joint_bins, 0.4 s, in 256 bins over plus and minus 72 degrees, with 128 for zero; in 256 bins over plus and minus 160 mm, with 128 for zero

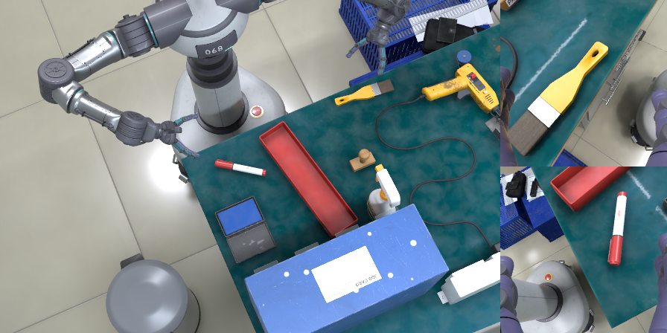R joints 144 67 45 114 -33 -49 52, 324 -148 921, 21 75 -63, 90 -39 -17, 83, tips 0 -50 96, 8 49 97, -8 49 97. L joints 139 22 -54 103 -112 86 109, 290 339 843, 46 -66 -59, -86 -50 -12, 83, tips 0 49 96, 8 -48 97, -8 -48 97. Torso joints 165. Camera 1027 -213 2627, -32 9 -94, 40 91 -5

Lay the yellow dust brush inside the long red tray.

128 128 128 128 128 128 128 255 128 128 128 128 128 128 128 128 128 115 123 136 110 119 128 125 171 128 119 128 128 139 128 128 139 128 128
